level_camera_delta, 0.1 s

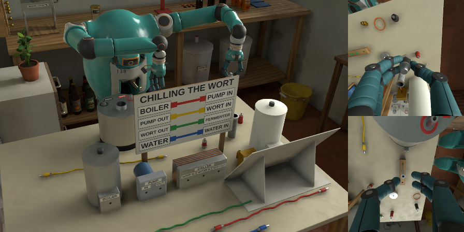R -58 853 1528, -4 100 5, -48 -6 87, 23, tips 0 -21 145, 12 19 147, -12 20 146. L 311 857 1683, -6 100 -8, 99 7 15, 11, tips 0 15 145, 12 -15 147, -12 -12 146. Base. Camera 1877, 1 55 84, 100 -2 0

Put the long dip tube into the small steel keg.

R509513500500500499501t500501500i500501500m500500500 L500500500500500500489t500488495i500512495m500506498 B500500500
